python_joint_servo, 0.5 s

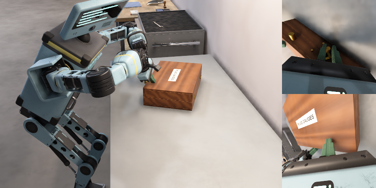R joints 138 35 -95 117 90 -54 -86, 492 -15 113, 28 51 -81, -7 -83 -55, 0. L joints 123 63 -93 136 72 -53 80, 451 150 41, 39 -49 -78, 8 86 -50, 18. Torso joints 331. Base. Camera 724 -1434 794, -18 87 -47, 98 19 -4
right.servo_j([2.403, 0.614, -1.663, 2.034, 1.565, -0.950, -1.506])
right.gripper.move(0.000)
left.servo_j([2.139, 1.107, -1.615, 2.380, 1.255, -0.926, 1.400])
left.gripper.move(0.018)
torso.move(0.331)
base.move(0.000, 0.000, 0.000)

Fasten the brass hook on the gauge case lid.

right.servo_j([2.390, 0.603, -1.679, 2.028, 1.555, -0.952, -1.505])
left.servo_j([2.163, 1.066, -1.609, 2.385, 1.238, -0.989, 1.435])
